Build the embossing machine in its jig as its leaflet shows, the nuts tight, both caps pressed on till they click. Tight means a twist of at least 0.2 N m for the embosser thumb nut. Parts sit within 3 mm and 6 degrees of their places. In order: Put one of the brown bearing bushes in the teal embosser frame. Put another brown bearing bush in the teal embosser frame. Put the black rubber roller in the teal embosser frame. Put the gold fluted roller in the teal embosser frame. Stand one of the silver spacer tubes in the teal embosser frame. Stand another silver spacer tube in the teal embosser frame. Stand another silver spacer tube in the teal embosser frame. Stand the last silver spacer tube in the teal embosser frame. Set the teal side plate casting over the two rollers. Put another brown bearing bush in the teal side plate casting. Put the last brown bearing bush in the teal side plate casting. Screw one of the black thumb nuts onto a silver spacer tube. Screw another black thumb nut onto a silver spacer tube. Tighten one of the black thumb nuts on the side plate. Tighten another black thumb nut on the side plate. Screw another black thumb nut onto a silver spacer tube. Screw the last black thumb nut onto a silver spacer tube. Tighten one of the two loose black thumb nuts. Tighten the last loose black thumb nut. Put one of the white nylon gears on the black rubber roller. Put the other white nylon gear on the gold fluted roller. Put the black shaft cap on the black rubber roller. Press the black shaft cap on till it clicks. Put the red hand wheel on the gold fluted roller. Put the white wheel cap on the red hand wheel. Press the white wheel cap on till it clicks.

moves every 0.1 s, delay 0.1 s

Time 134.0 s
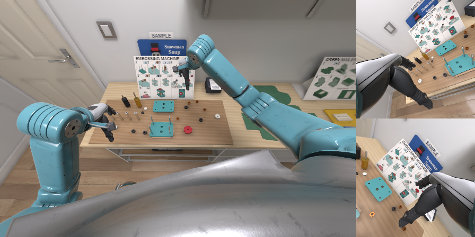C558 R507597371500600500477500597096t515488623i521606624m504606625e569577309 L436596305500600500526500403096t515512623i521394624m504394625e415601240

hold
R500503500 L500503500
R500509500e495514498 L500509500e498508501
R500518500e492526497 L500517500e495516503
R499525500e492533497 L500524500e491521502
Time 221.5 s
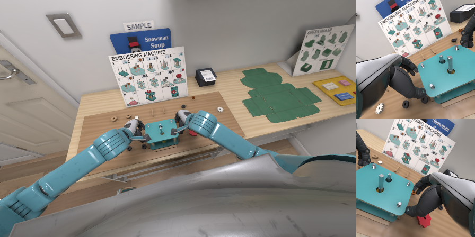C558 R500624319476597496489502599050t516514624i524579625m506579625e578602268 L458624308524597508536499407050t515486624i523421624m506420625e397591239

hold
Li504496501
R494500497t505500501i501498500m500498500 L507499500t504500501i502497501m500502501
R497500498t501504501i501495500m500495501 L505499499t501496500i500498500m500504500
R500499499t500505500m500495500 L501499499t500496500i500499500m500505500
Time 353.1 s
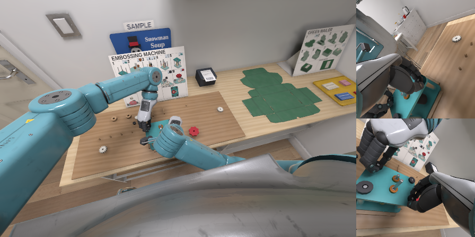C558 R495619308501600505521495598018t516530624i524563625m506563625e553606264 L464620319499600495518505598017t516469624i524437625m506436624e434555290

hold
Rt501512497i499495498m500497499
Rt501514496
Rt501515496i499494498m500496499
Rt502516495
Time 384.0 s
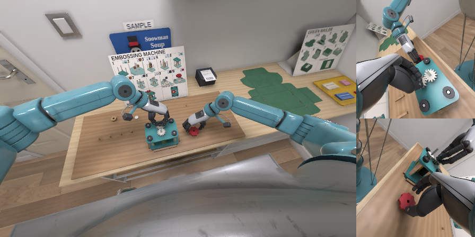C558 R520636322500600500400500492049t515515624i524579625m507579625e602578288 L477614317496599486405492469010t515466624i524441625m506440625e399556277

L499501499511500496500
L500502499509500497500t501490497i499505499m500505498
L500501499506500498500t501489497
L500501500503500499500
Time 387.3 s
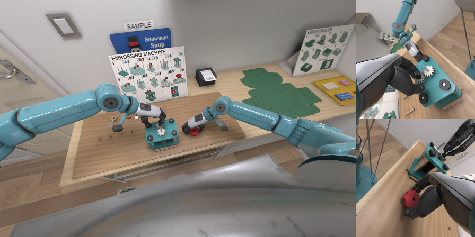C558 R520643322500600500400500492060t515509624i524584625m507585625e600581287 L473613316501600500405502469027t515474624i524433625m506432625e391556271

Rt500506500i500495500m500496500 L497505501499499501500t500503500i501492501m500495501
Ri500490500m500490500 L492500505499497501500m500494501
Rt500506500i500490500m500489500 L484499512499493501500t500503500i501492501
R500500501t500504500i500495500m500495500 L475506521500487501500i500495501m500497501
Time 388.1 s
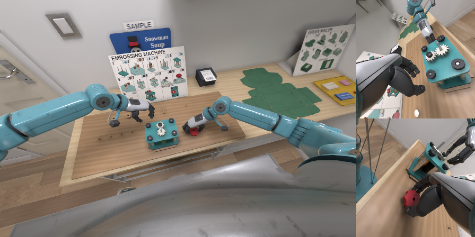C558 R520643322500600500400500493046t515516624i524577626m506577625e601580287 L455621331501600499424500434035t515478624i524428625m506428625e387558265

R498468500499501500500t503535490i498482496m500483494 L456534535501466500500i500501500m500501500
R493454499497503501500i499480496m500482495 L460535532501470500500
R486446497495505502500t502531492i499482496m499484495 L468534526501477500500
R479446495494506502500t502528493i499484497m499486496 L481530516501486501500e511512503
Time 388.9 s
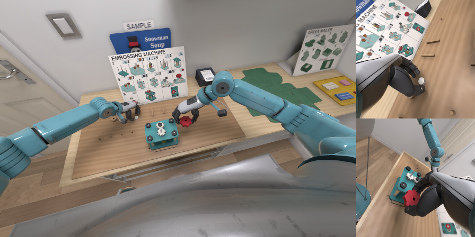C558 R502607318494599489400495508046t515515625i524576626m507576625e594576297 L436641345501600500464500407034t515478624i524429625m506429625e392568265

R451475485494506503500t501518497
R453484486496505503500
R462493489497504502500t501521496i499489498m499490497
R477505493t501523495i499488498m499489497
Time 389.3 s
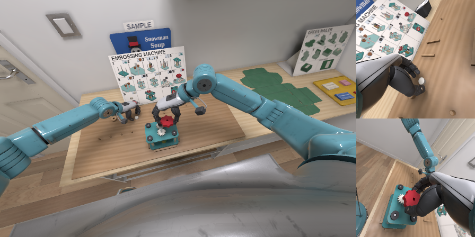C558 R484600312490598483401493515046t515515625i524576625m507576625e578579303 L436641345500600500464500407034t515478624i524429625m506429625e392568265

R490511498499501501500t501524495i499487498
R497509500t501525495m499488497
hold
hold
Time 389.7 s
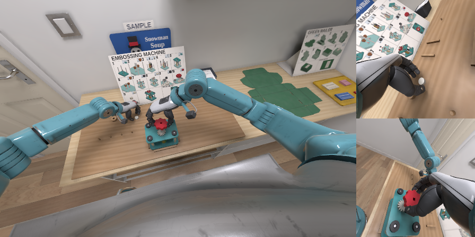C558 R481603311489598482402492516046t515515624i524576625m506576625e576581302 L436641345500600500463500407034t515478624i524429625m506429625e392568265

Rt502525495m500488497
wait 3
R500500499 L500501501
R500502499501501500500 L500502503t501493499i500503500m500503499
R500503499 L500503504t501500500i500499500m501500500
R500504499 L500503504t501493499i500503500m500504499
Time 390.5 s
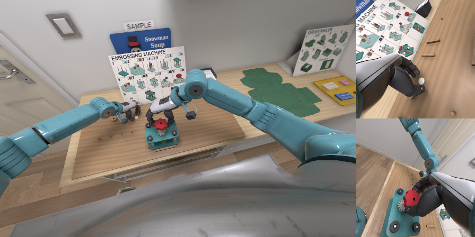C558 R481603311489598483402492517046t515515624i524576625m507576625e577582302 L436642346500600500464500407030t515475624i524430625m506430625e393568265

R499503499 L500503503t499501500i500501500m500500501
R498502498 L500504502t500497500i500502500m500501500
R498501496 L500505501t499503501m500499501
R497501495 L499505500
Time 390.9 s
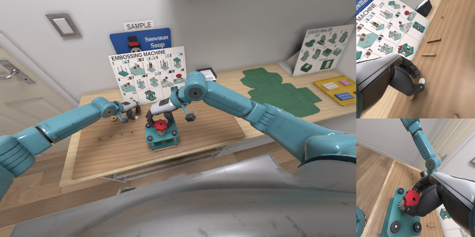C558 R480604310489598483402492517046t515515624i524576625m507576625e576582302 L436643347500600500463500407027t516473624i524431625m506431625e394569266

R497501495501500499500 L500505500
R497500496 L500505500i500499500
R498500497503500498500 L500505500
R499501499507500496500t502524495m499489497 L500505500
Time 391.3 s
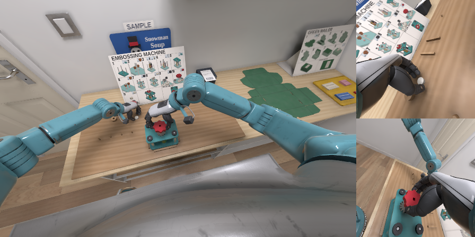C558 R479605309490598484402493517045t514515624i524576626m507576625e575582302 L436645347500600500463500407030t515476625i524431625m506430626e395569266

R499501499510500494500 L500505500
R499502499511500493500
R500502500510500494500
hold
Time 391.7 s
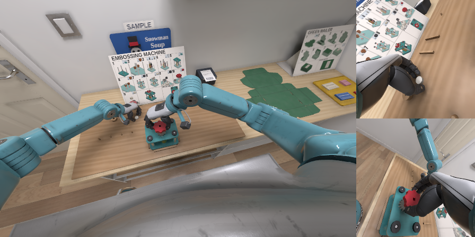C558 R480606309499600498401499517046t515515624i524576625m506576625e572581304 L436647347500600500463500407030t515476625i524430625m506431626e396570266

L500500500
R500500500
hold
hold
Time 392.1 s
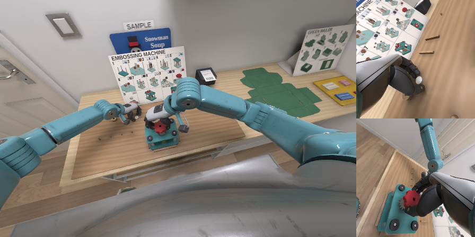C558 R480606309500600501401500517046t515515624i524576625m506576625e571581304 L436647347500600500463500407030t515476625i524430625m506431626e396570266

R500502500
R501503500501500500500
R501505500
R501505500
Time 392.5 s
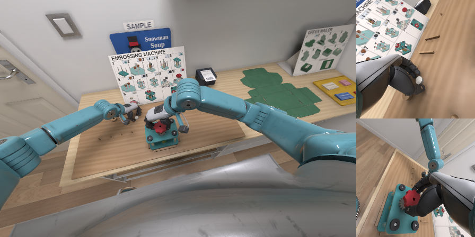C558 R480607309500600502401500516046t515515624i524576625m506576625e572582303 L436647347500600500463500407030t515476625i524430625m506431626e396570266

R501506500
R500506500
R500506500
R500506500
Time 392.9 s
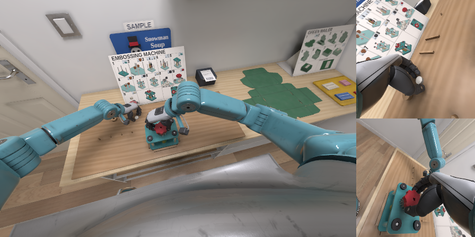C558 R480609309500600502401500517045t515515624i524576625m506576625e572583302 L436647347500600500464500407030t515476625i524430625m506431626e396570266

R501506500
R500505500
R500505500
R500505500
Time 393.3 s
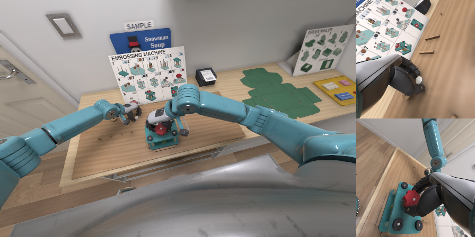C558 R480611309500600502401500517045t515515624i524576625m506576625e573583301 L436647347500600500464500407030t515476625i524430625m506431626e396570266

R500504500
hold
hold
Rt502520496i499490498m500491497 Lt500498500i500501500m500502500
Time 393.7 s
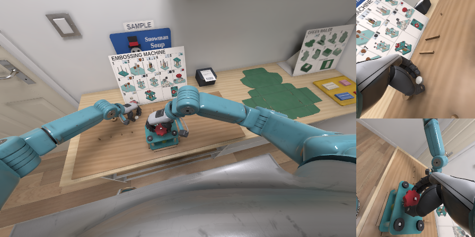C558 R480612309500600502401500517046t515515624i524576625m507576625e573584301 L436647347500600500464500407030t515476625i524430625m506431626e396570266

Rt501508499i500496499m500496499 L500501500t500494500i500507500m500506500
Rt500499500i500501500m500501500 Li500509500
Ri500501500 L500502500t500494500i500505500m500506500
Rt500499500i500502500m500502500 Lt500494500i500504500m500505500
Rt500498500i500502500m500502500 L500503500500501500500t501494498m500503498
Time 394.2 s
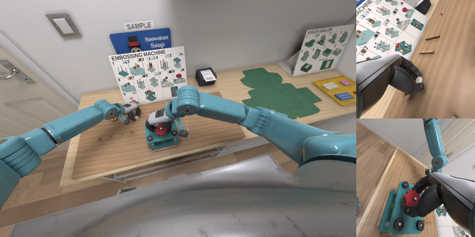C558 R480612309500600502401500517050t515513624i524578625m507578625e573584301 L436647347500600500464500407018t515471625i524438625m506438626e396570267

R500498500t500496500i500505500m500505500 Lt502482494i499509497m500508496
R501494501t500492500i500509500m500509500 L500501499t503474491i498512496m499511495
R507485503500503500500t500494500 L502488498500500499500t501481494i498509497m499508497
R516479505500508500500t500497500 L506472494499499499500i498510497
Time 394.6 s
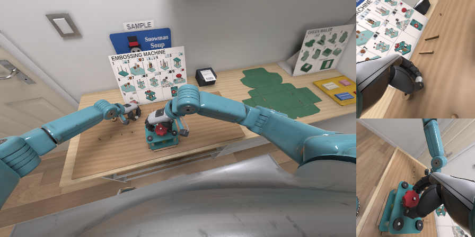C558 R481610309500600502402500518064t515507625i524586625m507586625e574583302 L436645346501600500463500407013t515468624i524439625m506440625e395570266

R533480510500517500500i500501500 L516458486499500498500t501485495i498509497m500507497
R549486516499526500500 L526453477498501496500t501486495
R558493519499533500500 L533454471497501495500t501487496m500506498e485485494
R560497520499536500500 L537457467496502495500i499508497
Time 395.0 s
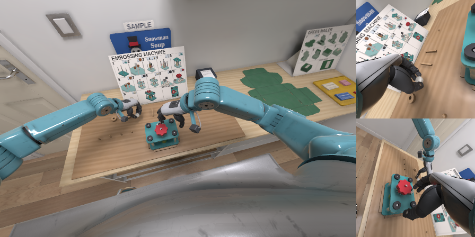C558 R499603315500600501413500549066t515506624i524587625m507587625e588580298 L446627338506600498462500407014t515468624i523439625m506440625e388564263

R559499520500538500500 L539461465496502494500
R559500520500538499500e539486479 L540463464496502494500
R557502519500534499500 L542466463496502494500
R553504517500529500500 L543468463496502495500
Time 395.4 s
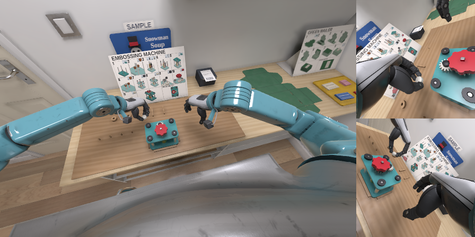C558 R523603323500600500449500586066t515506624i524587625m507587625e605575288 L462612324513599493460499408014t515468624i524439625m506440625e386561263

R542507513500521500500 L542473464497502496500
R531508510500514500500 L538480467498501497500
R517506505 L527495477498501497500
R506502502500502499500 L515506488e506505504
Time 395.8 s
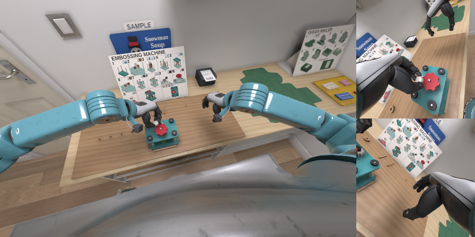C558 R537606327500600500469500595066t515506624i524587625m507587625e614569282 L477604311518598490458498409014t515468624i524439625m506440625e391563266

L506508495
hold
hold
hold
L500501500
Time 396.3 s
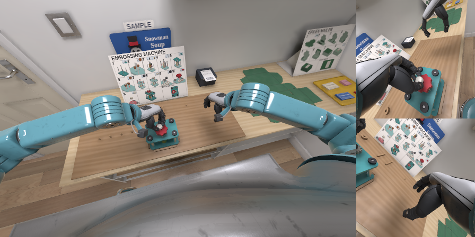C558 R537605327501600500470500595066t515506624i524587625m507587625e614569282 L479605309518598489458498409014t515468624i524439625m506440625e391564267

hold
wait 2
L500501500
L499503501
L499506502
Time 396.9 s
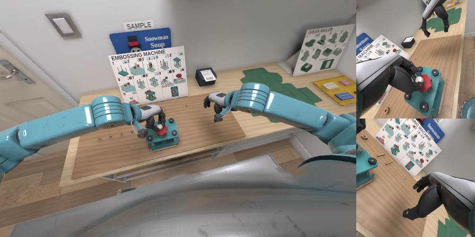C558 R537605327501600500470500595066t515506624i524587625m507587625e614569282 L479606309518598489458498409014t515468624i524439625m506440625e391564267

L499506502
L500505501
L501503500
L502502499
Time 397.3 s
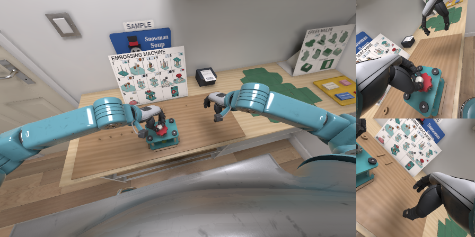C558 R537605327501600500470500595066t515506624i524587625m507587625e614569282 L479608310518598489458498409014t515468624i524439625m506440625e392565266

L503501498
L503501498
L503502498501500502500
L503501499503500505500
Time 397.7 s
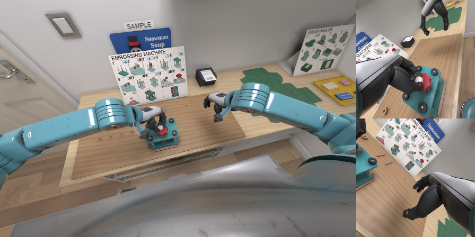C558 R537606327501600500470500595066t515506624i524587625m507587625e614569282 L480608309518598489458498409014t514468624i524440625m506440625e392565267

L502500499505500508500
L502500499506500509500
L501501500506500509500
L501502500505500508500
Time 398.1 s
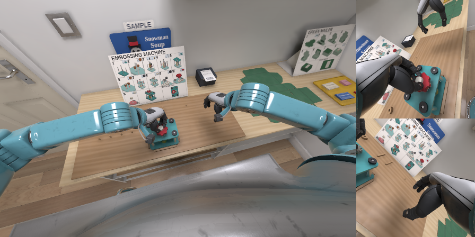C558 R537606327501600500470500595066t515506624i524587625m507587625e614569282 L480609309507600496458500409014t514468624i524440625m506440625e396566270

L500502500503500506500
hold
hold
Lt502488497m500505498
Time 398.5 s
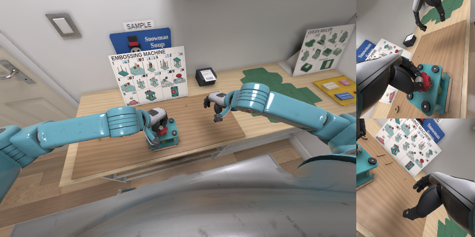C558 R537605327501600500470500595066t515506624i524587625m507587625e614569282 L480609309501600500458501409014t514468624i524440625m506440625e398566271

Lt501494499i499504499m500503499
Lt499500500i500499500m500499500
Lt500501500
Lt500501500i500498500m500498500
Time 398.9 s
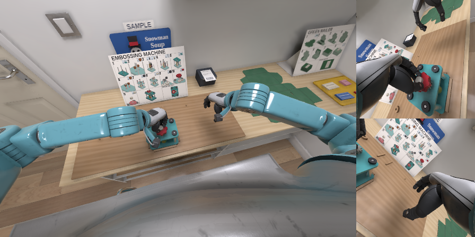C558 R537606327501600500470500595066t515506624i524587625m507587625e614569282 L480609309500600500458501409016t514470624i524439625m506439625e398566271

L500500500t500502500i500498500m500498500
L500498500t500503500i500496500m500496500
L500492500t501506499i500494500m500494500
L499488499t501504500m500494500
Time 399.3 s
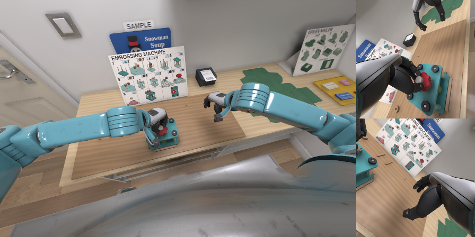C558 R537606327501600500470500595066t515506624i524587625m507587625e614569282 L480608309500600500458500409022t514473624i524435625m506436625e398565272

L498489494
L495494490m501498500
L494499488i500499500
L495503490
